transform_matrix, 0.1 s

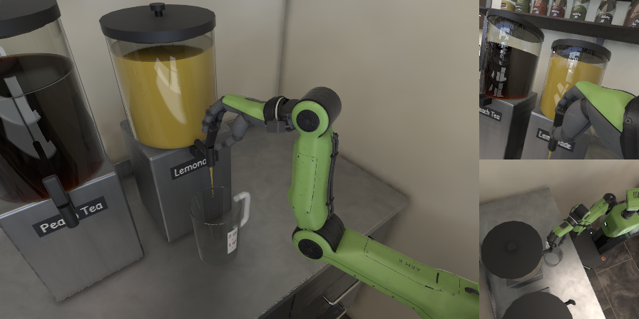R 609 67 395, 42 42 -80, 88 1 47, 29, tips 15 24 124, 21 69 126, 4 68 125, -12 68 121. Camera 159 332 741, 63 -47 -62, -59 -81 0
matrix: -0.206 0.885 0.418 0.609 0.906 0.010 0.424 0.067 0.371 0.466 -0.803 0.395; gripper: 0.029; thumb: 0.015 0.024 0.124; index: 0.021 0.069 0.126; middle: 0.004 0.068 0.125; ring: -0.012 0.068 0.121

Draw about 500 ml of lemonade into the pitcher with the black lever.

matrix: -0.220 0.887 0.407 0.597 0.903 0.027 0.430 0.067 0.370 0.462 -0.806 0.386; gripper: 0.026; thumb: 0.015 0.027 0.124; index: 0.021 0.071 0.126; middle: 0.004 0.066 0.125; ring: -0.012 0.067 0.122
